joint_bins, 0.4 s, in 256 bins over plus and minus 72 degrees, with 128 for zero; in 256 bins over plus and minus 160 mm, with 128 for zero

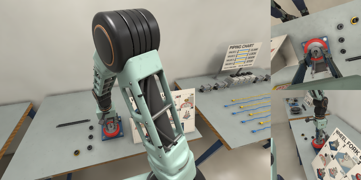R joints -26 27 0 121 0 32 26, 399 180 93, 0 0 -100, 0 100 0, 39. Torso joints 451. Base. Camera 2 116 715, 73 -17 -66, -23 -97 0

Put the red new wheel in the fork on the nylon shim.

128 129 128 128 128 127 128 101 128 128 128 128
